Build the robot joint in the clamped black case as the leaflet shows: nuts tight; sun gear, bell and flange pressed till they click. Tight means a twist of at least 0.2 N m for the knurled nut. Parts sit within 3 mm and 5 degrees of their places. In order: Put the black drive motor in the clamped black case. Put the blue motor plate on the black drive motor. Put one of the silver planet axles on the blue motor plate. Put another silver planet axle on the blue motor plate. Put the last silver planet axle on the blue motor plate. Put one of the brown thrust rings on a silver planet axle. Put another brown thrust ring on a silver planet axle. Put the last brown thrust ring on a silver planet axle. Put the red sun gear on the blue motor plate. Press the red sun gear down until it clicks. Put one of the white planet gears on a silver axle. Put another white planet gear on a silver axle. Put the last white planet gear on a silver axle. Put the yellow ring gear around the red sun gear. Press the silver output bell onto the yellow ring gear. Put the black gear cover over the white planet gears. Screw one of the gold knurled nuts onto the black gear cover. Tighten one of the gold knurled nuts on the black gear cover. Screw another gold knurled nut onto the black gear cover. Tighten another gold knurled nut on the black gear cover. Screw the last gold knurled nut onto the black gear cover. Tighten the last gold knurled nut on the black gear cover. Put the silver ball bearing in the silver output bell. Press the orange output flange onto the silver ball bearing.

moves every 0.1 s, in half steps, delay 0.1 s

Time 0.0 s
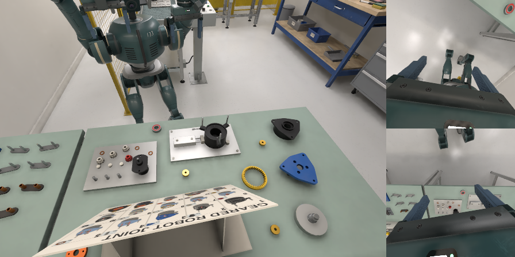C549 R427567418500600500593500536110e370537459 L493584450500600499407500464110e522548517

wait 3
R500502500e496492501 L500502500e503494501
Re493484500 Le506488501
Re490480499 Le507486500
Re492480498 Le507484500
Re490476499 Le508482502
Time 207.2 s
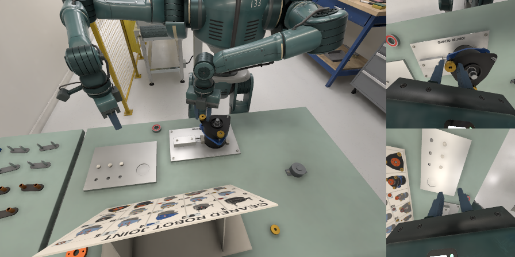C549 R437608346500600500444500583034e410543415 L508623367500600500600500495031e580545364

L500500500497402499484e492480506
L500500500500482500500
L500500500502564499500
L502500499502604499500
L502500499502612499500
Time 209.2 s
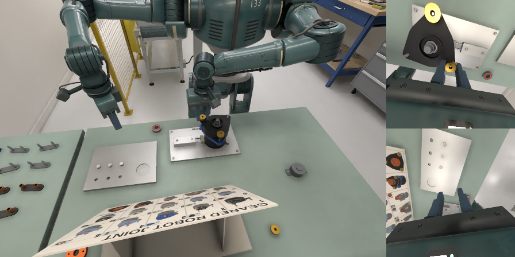C549 R437608346500600500444500583034e410543415 L508623367500600500400500496024e582551363

L501500502502614499500
L501500502502612499500
L501500502502612499500
L501500502502612499500
L501500502502602499500
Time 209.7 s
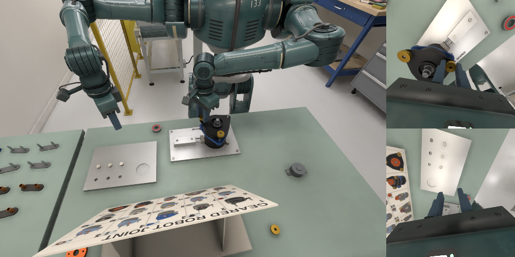C549 R437608346500600500444500583034e410543415 L508623367500600500447500585024e582553363

L501500502500566500500
hold
L501498502502504499500
hold
hold
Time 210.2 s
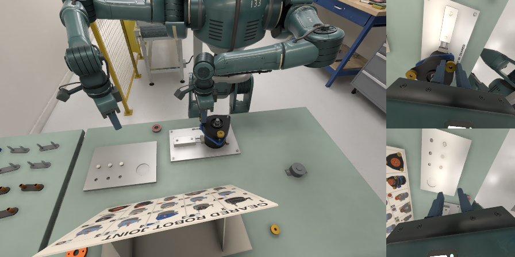C549 R437608346500600500444500583034e410543415 L508623367500600500484500599024e582554363

L501498502500454500510
L501498502500406500507
L502500499500386500500e498488501
L501500497499388498500
L499500498500390500500
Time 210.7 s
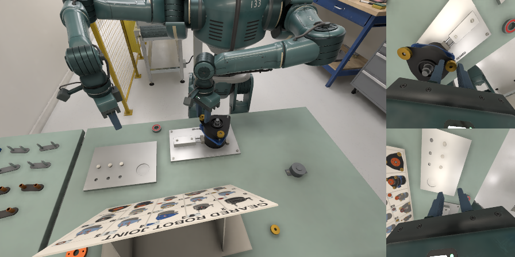C549 R437608346500600500444500583034e410543415 L509623367500600500427500569031e582553363

L500500500498390501500
L501500502498390501500
L500500500498388501500
L500500500500388500500
L500500500500390500500
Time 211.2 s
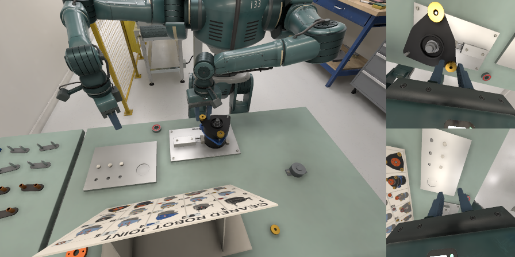C549 R437608346500600500444500583034e410543415 L508623367500600500404500472031e582551363

L500500500500388500500
L500500500498388501500
L500500500498388501500
L500500500500390500500
L500500500500388500500
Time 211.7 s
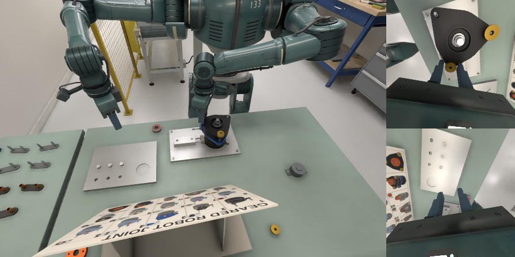C549 R437608346500600500444500583034e410543415 L508623367500600500475500403031e581550363

L500500500497388499500
L500500500497388499500e497484502
L498498501500388500500
L498500501500388500500
L500500500498388501500
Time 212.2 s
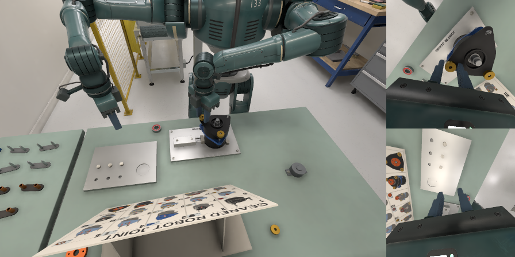C549 R437608346500600500444500583034e410543415 L508623367500600500571500430031e580547364

L500500500498388501500
L500500500500388500500e495484503
L500500500500388500500
L499500498498404501484
L500500500500480500500
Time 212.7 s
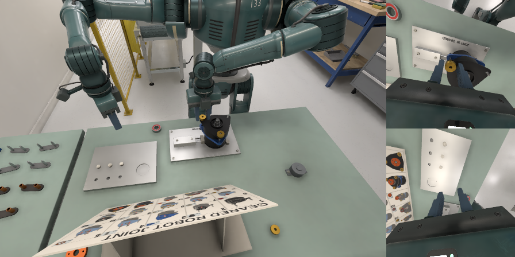C549 R437608346500600500444500583034e410543415 L508623367500600500597500525031e579543364

L502500499502564499500
L500500500502604499500
L500500500500610500500
L500500500500614500500
L500500500502612499500
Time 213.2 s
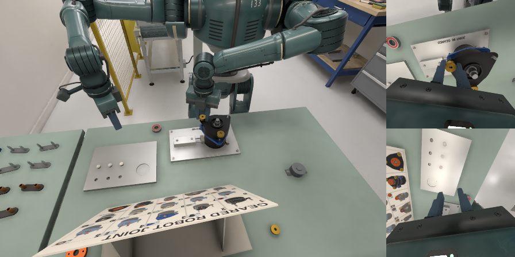C549 R437608346500600500444500583034e410543415 L508623367500600500592500461024e580545364

L502500499502610499500
L502500499500610500500
L502500499500612500500
L500500500502612499500
L500500500502610499500
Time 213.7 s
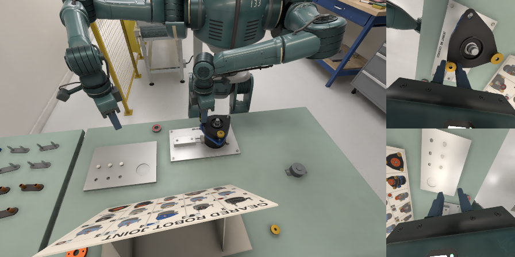C549 R437608346500600500444500583034e410543415 L508623367500600500512500401024e581549363

L502500499502610499500
L502500499502612499500
L502500499502610499500
L500500500502612499500
L500500500502612499500
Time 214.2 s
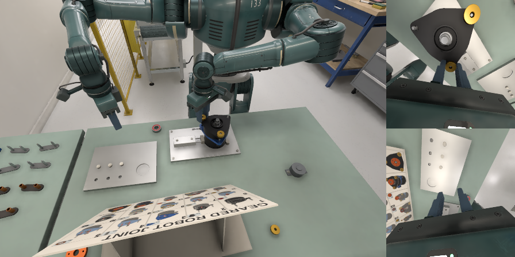C549 R437608346500600500444500583034e410543415 L508623367500600499421500439024e581551363

L500500500502612499500
L502498499502612499500e500498500
L502498499502612499500
L500498500502610499500
L500498500502610499500
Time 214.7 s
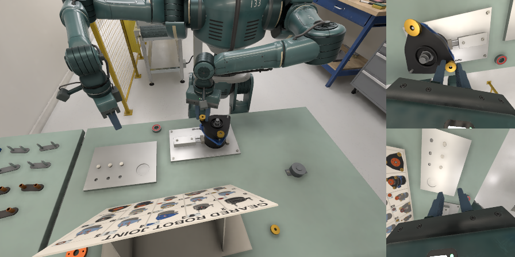C549 R437608346500600500444500583034e410543415 L508623367499600500407499538024e582552363

L500498500502612499500
L500498500500612500500
L500498500500606500500
L500498500500566500500
L500498500500524500500
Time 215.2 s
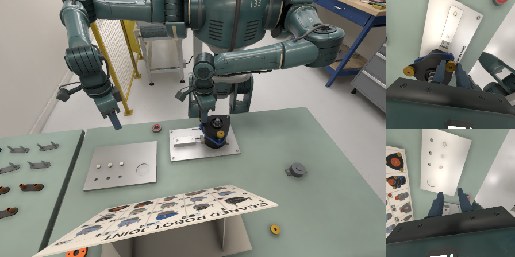C549 R437608346500600500444500583034e410543415 L508623367500600500480500598024e582554363

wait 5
L501496502
hold
hold
hold
L501496502500454500510
L501496502500408500507
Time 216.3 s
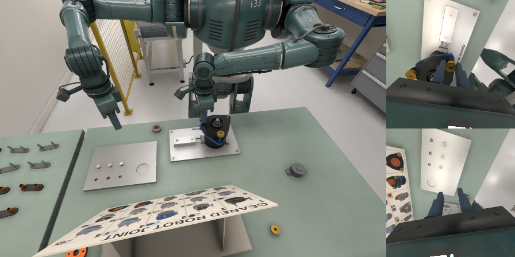C549 R437608346500600500444500583034e410543415 L508623367500600500480500598024e582554363

L501496502500390500500
L500500500499386498500
L499502498499388498500e494490502
L500500500498390501500
L500500500498388501500
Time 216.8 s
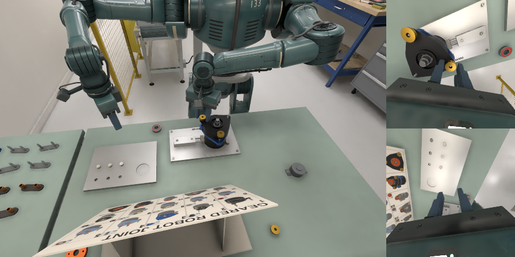C549 R437608346500600500444500583034e410543415 L508623367500600500406500534031e581552363

L502500499500388500500
L500500500500390500500
L500500500498388501500
L500500500498388501500
L502500499498388501500e498488501
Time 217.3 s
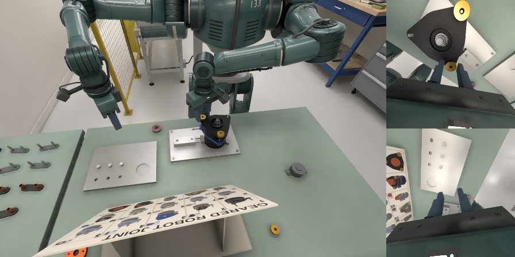C549 R437608346500600500444500583034e410543415 L508623367500600500430500428031e582551363

L500500500500388500500
L498500501500388500500
L500500500498386501500
L500500500497390499500
L500500500500390500500
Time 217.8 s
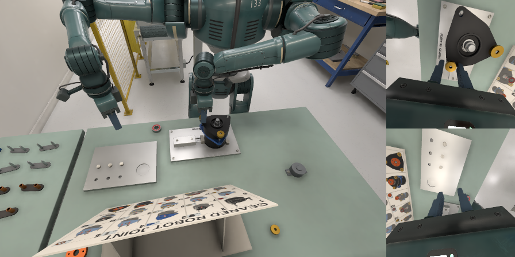C549 R437608346500600500444500583034e410543415 L508623367500600500517500402031e581548363

L500500500500390500500
L500500500498388501500e497486502
L500500500498388501500
L500500500500388500500
L500500500500388500500
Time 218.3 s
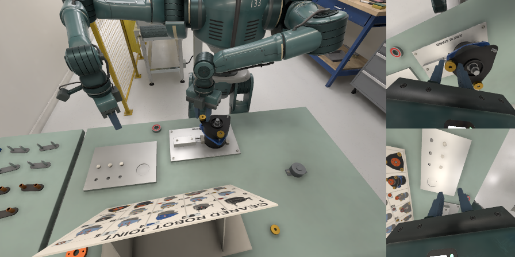C549 R437608346500600500444500583034e410543415 L508623367500600500594500465031e580546364

L500500500500388500500
L500500500500404500484e493482504
L500500500500482500500
L500498500500564500500
L501498502500604500500
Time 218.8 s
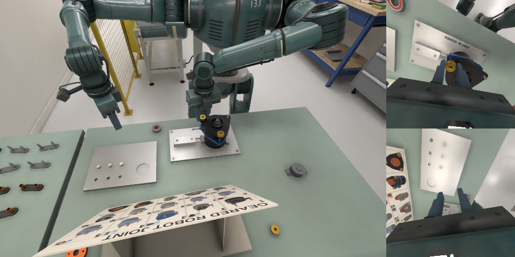C549 R437608346500600500444500583034e410543415 L508623367500600500598500522024e579543364

L501498502500612500500
L501498502502612499500
L501498502502612499500
L501498502502612499500
L501498502500612500500
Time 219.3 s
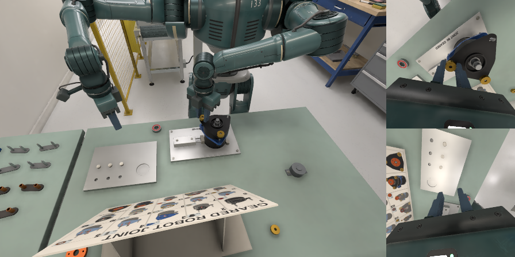C549 R437608346500600500444500583034e410543415 L508623367500600500568500427024e580546364

L501498502500610500500
L501498502502612499500
L501498502502612499500
L503498501502612499500
L503498501502612499500
